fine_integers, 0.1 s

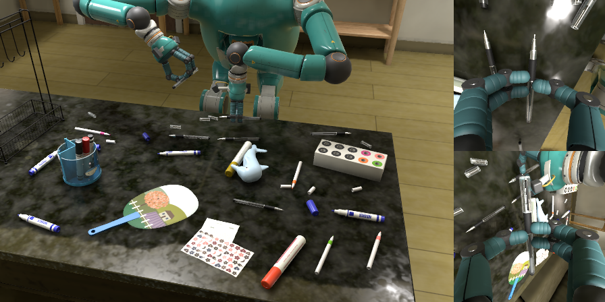R 503 -106 653, 15 69 -71, 15 69 70, 3, tips 0 -10 129, 12 9 130, -12 9 130. L 450 42 492, 0 0 -100, -99 -16 0, 3, tips 0 12 128, 12 -7 130, -12 -7 130. Base. Camera 1755 290 1277, -81 -17 -57, -21 98 0
50275,-10557,65325,3076,28126,11583,260,0,-1043,12856,1152,911,12970,-1152,942,12959,44953,4226,49196,-23876,20416,-33,256,0,1225,12832,1151,-742,12970,-1152,-740,12971,0,0,0

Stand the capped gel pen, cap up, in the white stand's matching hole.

50282,-10560,65318,3083,28135,11568,0,0,338,11936,1152,-290,12262,-1152,-349,12161,44995,6646,53975,-23881,20403,16,0,0,-78,11868,1152,401,12258,-1152,406,12256,-2,2,0
